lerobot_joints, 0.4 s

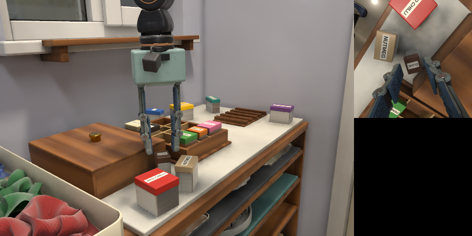R joints -33 37 -5 92 3 51 65, 495 265 875, 0 -1 -100, 62 79 0, 41. Torso joints 305. Camera 112 670 1080, 62 -74 -27, -77 -64 -3
{"j1.pos": -33.3, "j2.pos": 36.7, "j3.pos": -4.8, "j4.pos": 92.3, "j5.pos": 3.3, "j6.pos": 51.3, "j7.pos": 65.5, "grip.pos": 30, "t1.pos": 305.2}

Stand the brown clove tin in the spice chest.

{"j1.pos": -33.2, "j2.pos": 38.2, "j3.pos": -4.7, "j4.pos": 93.4, "j5.pos": 3.5, "j6.pos": 48.2, "j7.pos": 65.3, "grip.pos": 30, "t1.pos": 305.3}
